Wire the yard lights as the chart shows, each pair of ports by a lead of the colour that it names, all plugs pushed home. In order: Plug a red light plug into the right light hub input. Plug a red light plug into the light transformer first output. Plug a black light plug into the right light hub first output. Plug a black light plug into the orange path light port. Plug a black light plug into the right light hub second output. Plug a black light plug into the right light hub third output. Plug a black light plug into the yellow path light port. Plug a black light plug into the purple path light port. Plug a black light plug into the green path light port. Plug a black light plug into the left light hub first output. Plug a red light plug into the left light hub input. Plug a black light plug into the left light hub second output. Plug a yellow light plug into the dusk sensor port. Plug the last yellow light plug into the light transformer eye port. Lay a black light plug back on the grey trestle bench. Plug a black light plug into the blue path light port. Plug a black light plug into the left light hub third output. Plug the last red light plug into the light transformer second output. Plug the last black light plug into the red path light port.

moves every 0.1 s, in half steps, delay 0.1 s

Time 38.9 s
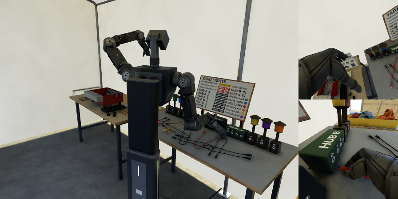C516 R652681618550580534549506413003t513527604i514548606m506537557r492535551l482534546e573634564 L494530712500600500452500412081t513510603i518411604m503410605r489410602l476412586e424507649

hold
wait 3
R501494497500496500500
R503490497503492501500
R509484495505488503500
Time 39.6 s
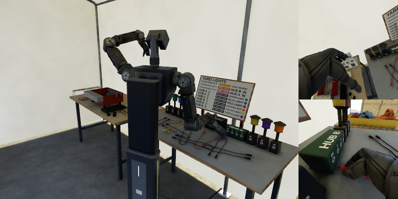C516 R652680618550580534550506414003t513527604i514548606m506537557r492535551l482534546e573634564 L494530712500600500452500412081t513510603i518411604m503410605r489410602l476412586e424507649

R512478492506484505500
R512474490508482504500
R510472491508480504500
R508474493507482502500
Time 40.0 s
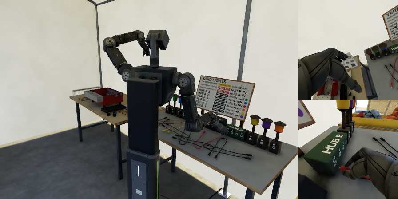C516 R654676617544579542558510419003t513527604i514548606m506537557r492535551l482534546e574634559 L494530712500600500452500412081t513510603i518411604m503410605r489410602l476412586e424507649

R507478496505486503500
hold
hold
hold
